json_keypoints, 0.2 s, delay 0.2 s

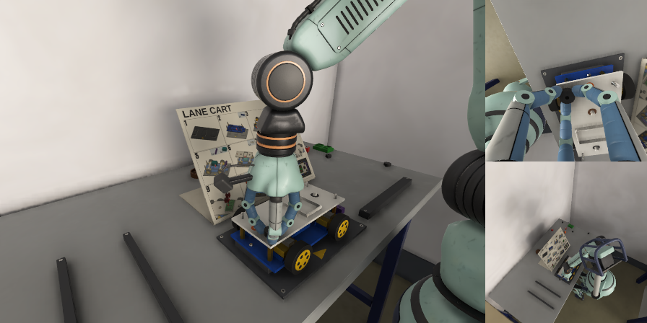R 213 227 93, 1 0 -100, 74 -68 1, 19, tips 0 -16 146, 16 10 146, -15 8 146. Base. Camera -20 488 360, 71 -60 -37, -64 -77 0
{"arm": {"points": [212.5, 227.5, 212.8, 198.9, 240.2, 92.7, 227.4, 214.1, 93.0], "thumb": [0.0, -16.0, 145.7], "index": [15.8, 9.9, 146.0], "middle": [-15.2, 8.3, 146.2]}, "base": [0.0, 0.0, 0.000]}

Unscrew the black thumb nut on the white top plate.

{"arm": {"points": [212.3, 225.9, 213.9, 200.6, 223.0, 93.9, 224.1, 228.0, 93.9], "thumb": [0.0, -4.3, 139.9], "index": [0.4, -0.5, 136.9], "middle": [0.6, 0.3, 137.2]}}
